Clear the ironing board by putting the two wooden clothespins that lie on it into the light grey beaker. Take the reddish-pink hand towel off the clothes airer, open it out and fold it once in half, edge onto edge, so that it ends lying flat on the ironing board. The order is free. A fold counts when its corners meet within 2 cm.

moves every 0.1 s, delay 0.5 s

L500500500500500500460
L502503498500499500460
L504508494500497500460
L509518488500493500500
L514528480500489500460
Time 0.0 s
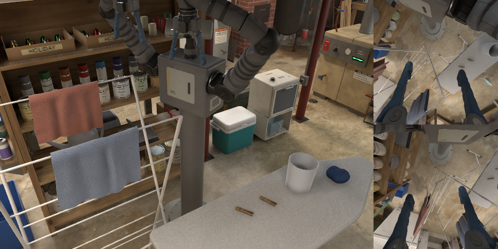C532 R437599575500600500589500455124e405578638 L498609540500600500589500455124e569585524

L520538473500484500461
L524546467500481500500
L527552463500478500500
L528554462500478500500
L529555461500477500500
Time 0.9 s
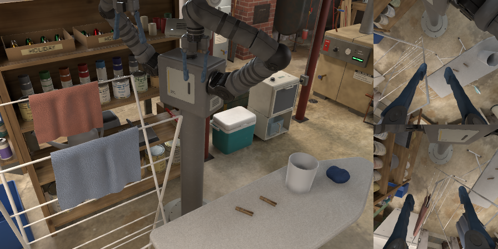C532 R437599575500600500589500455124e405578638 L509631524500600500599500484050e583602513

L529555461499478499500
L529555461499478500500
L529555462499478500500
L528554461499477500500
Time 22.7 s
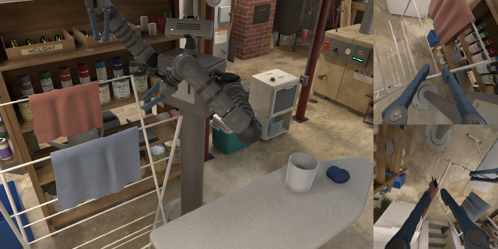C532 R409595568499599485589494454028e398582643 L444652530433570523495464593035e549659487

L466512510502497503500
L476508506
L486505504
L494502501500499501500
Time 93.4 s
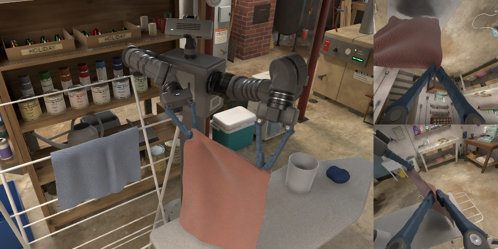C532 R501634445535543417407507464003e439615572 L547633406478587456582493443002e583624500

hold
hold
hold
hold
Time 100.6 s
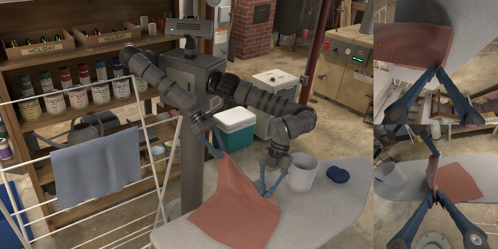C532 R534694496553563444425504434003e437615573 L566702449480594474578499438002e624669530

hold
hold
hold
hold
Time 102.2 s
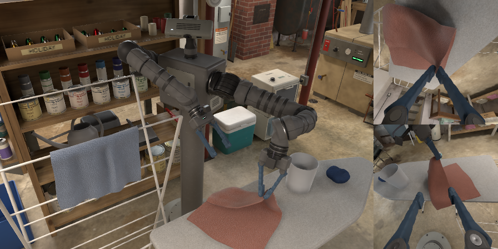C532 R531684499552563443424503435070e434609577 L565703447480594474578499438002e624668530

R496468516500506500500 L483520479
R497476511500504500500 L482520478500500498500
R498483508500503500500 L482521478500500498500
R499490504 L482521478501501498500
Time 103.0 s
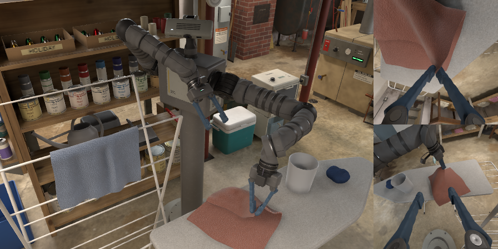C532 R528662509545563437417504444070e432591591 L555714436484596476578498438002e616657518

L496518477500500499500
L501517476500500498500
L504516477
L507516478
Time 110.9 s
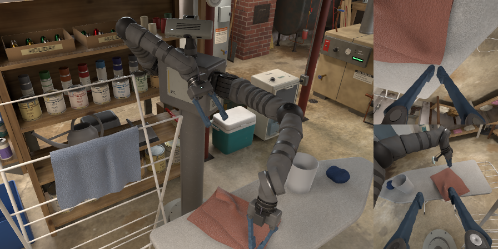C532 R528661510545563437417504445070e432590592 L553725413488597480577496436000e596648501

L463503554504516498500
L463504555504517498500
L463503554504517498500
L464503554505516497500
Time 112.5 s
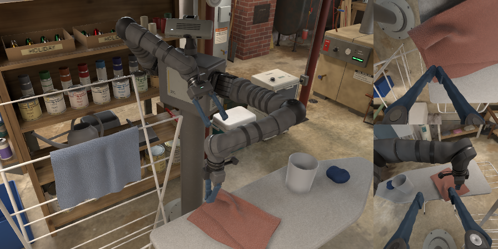C532 R528661510545563437417503445070e432590592 L518724465492600497533500406000e598646503

L500524500
L500527500
L500524500
L500518500
L500512500
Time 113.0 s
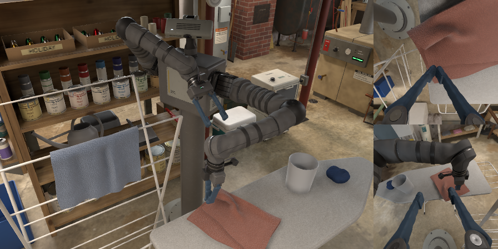C532 R528661510545563437417504445070e432590592 L518727465492600497533500406000e598647502

L499506499
L497503497
L495501495
L492500493
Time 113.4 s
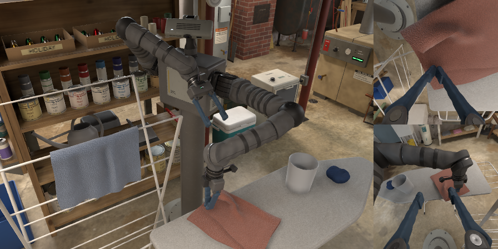C532 R528661510545563437417503445070e432590592 L518735465492600498533500406000e596649501

L491500492
L490500492
L491500492
L491501492
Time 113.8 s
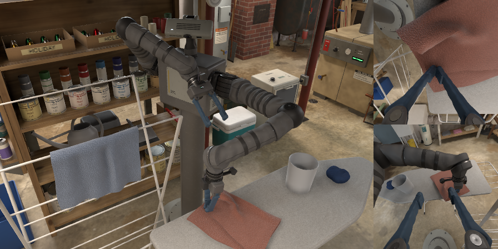C532 R528661510545563437417503445070e432590592 L517736464492600497533500406000e595649501

L491501492
L491501492
L492500493
L494500494
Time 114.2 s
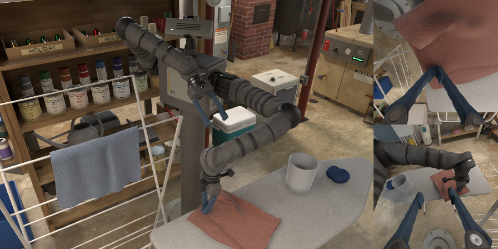C532 R528661510545563437417503445070e432590592 L514736461492600498533500406000e592649499

hold
L498500498
hold
hold
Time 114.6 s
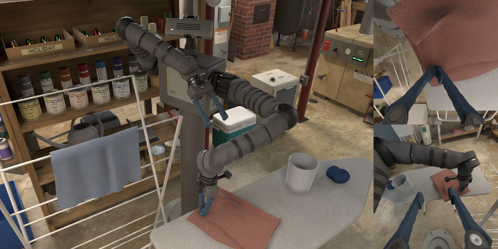C532 R528661510545563437417503445070e432590592 L511736459492600498533500406000e588648497

hold
L499500499
L497500497
L494500494e493496497
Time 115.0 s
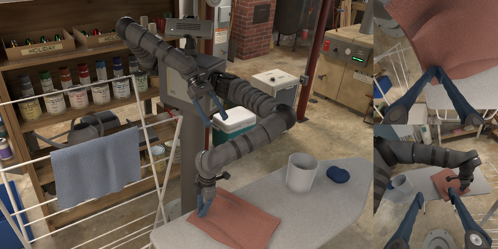C532 R528661510545563437417503445070e432590592 L510736458492600497533500406000e587648496

L492501492e490496496
L491500491e489496495
L491500490
L491500491
L491501491
L491501491
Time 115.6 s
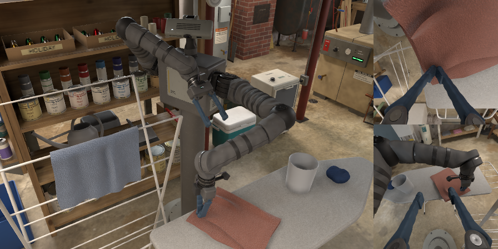C532 R528661510545563437417504445070e432590592 L509736457492600497533500406000e585647495

L491501490
L491500490
L491500491
L493499492
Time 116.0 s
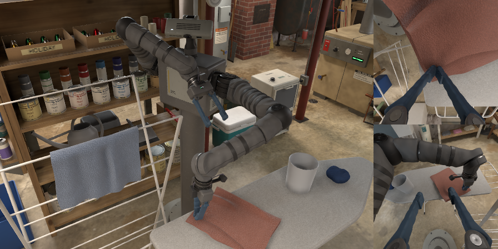C532 R528661510545563437417503445070e432590592 L506736453492600498533500406000e581647494

L494500494
hold
L498500498
hold
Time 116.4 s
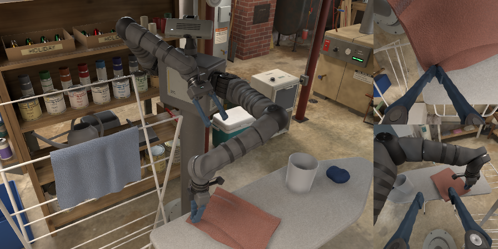C532 R528661510545563437417503445070e432590592 L503736451492600498533500406000e577647492

hold
hold
L501496501
L502492502
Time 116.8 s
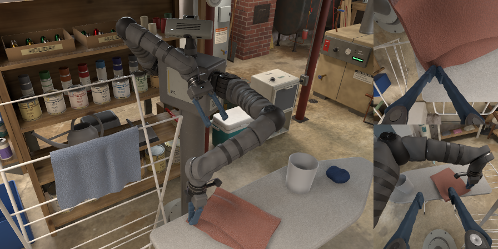C532 R528661510545563437417503445070e432590592 L501736449492600497533500406000e575647491

L505486505
L510483509
L516485517
L522491523
L523500525
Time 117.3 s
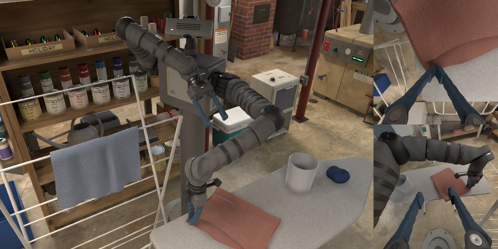C532 R528661510545563437417504445070e432590592 L501735449492600497533500406000e576646492

L522508523
L516513517
L510516510
L505514505
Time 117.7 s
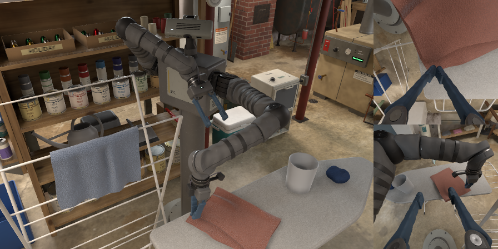C532 R528661510545563437417504444070e432590592 L506730453492600497533500406000e583645494

L501511502500500500500e499500500
L499506499
L496503497
L494501495
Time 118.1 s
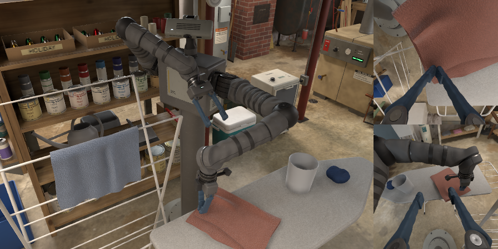C532 R528661510545563437417504445070e432590592 L512734460492600497533500406000e590648498

L492501493
L491501491
L491501491
L491501491
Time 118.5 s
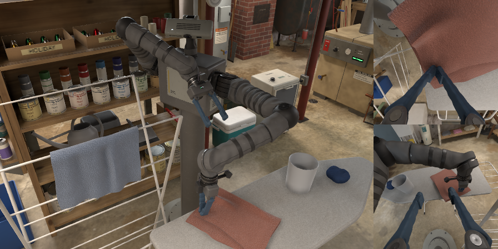C532 R528661510545563437417504445070e432590592 L512736460492600497533500406000e589648497

L491500491
L492500492
L493500493
L496501496
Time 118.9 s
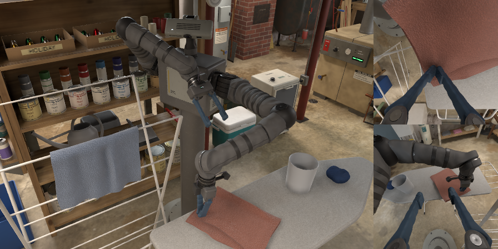C532 R528661510545563437417503445070e432590592 L509736457492600497533500406000e586647496

hold
hold
hold
L498501499
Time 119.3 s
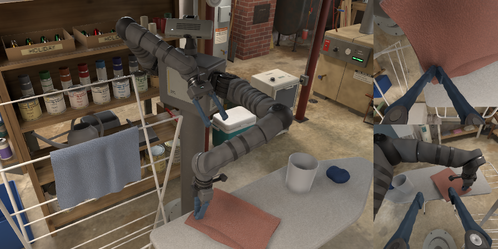C532 R528661510545563437417503445070e432590592 L507736455492600497533500406000e583647494

L496501497
L494501495
L492501493
L491500492
L490500492
L491500493
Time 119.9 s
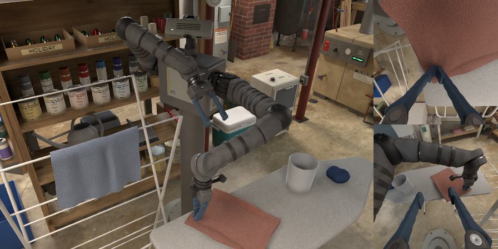C532 R528661510545563437417503445070e432590592 L506736454492600497533500406000e582647494

L493501495
L496501497
hold
hold
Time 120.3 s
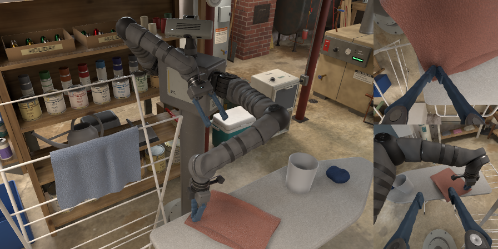C532 R528661510545563437417503445070e432590592 L504736452492600497533500406000e578647493

hold
L500496499
L501492500
L504484500
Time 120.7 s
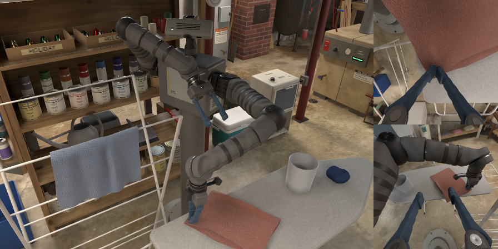C532 R528661510545563437417503445070e432590592 L501736451492600497533500406000e576647492

L510479500
L522477500
L536480501
L552484502
L563488502
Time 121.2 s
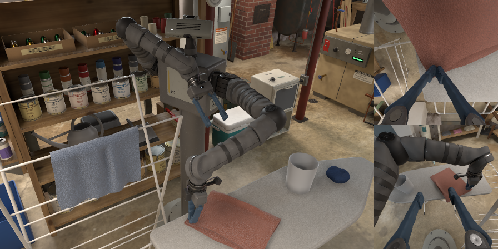C532 R528661510545563437417504445070e432590592 L502734451492600497533500406000e577646492

L569492503
L571494503
L571494503
L572493503
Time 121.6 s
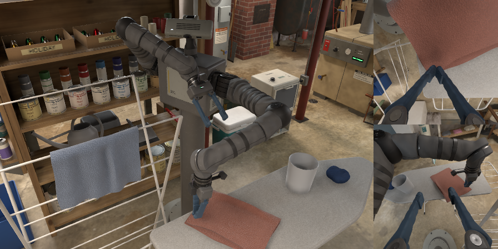C532 R528661510545563437417504444070e432590592 L510728450491600497533500406000e587645496

L571494503
L569496503
L564502502
L559509501
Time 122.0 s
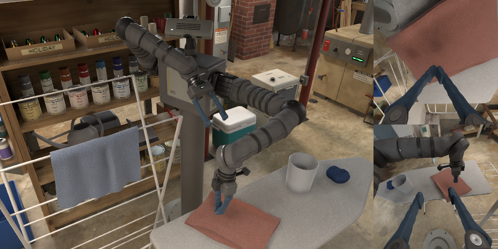C532 R528661510545563437417504444070e432590592 L535724451491600497533500406000e605650507

L550516501
L541521501
L529523500
L520524500
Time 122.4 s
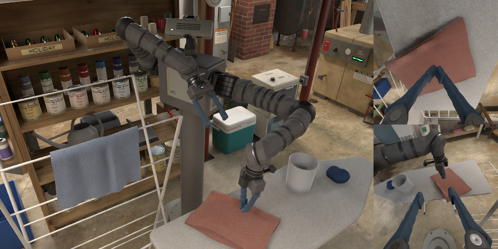C532 R528661510545563437417504444070e432590592 L559723452491600497533500406000e617657519

L510521500
L505518500e500505501
L501513500
L500510500
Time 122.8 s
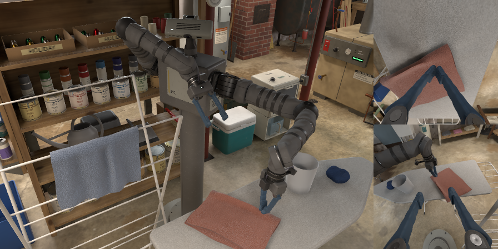C532 R528661510545563437417504445070e432590592 L572728452491600497533500406000e622661526

L502506499
L504503497
L507501495
L510501493
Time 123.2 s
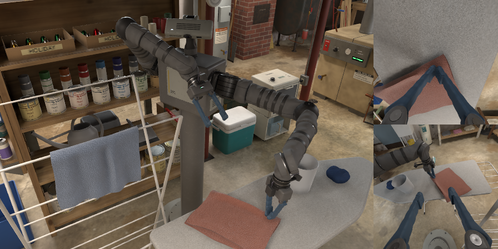C532 R528661510545563437417504445070e432590592 L576735452492600497533500406000e622662527

L512501493
L512501493
L511501493
L509501494
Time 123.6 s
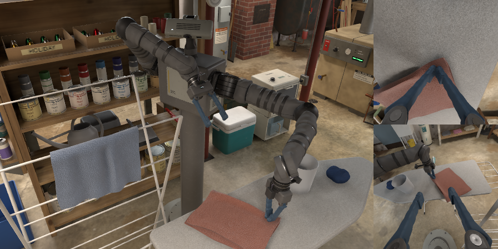C532 R528661510545563437417503445070e432590592 L577737452492600497533500406000e622662526

hold
hold
hold
hold
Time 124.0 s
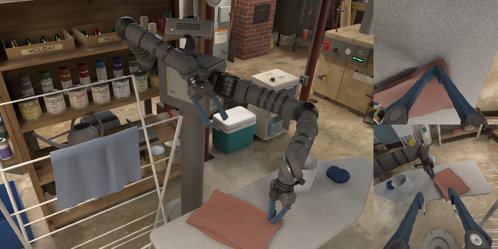C532 R528661510545563437417504445070e432590592 L580737449491600497533500406000e622662526

L502501498
L504501496
L507501494
L509501492
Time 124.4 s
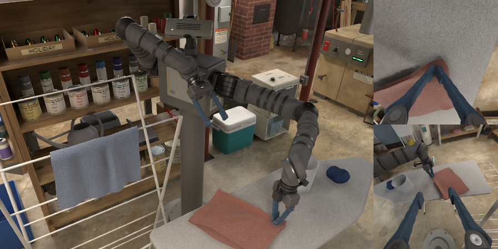C532 R528661510545563437417504445070e432590592 L582737448491600497533500406000e622662526

L510501491
L510501490
L510501490
L510501490
L509501492
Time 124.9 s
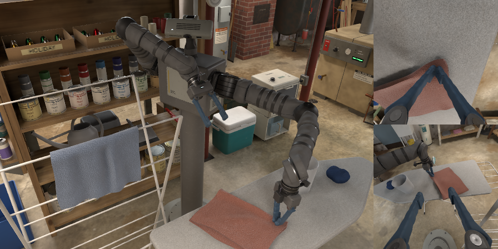C532 R528661510545563437417504445070e432590592 L583737447491600497533500406000e621661525

L507501493
L505501496
hold
hold
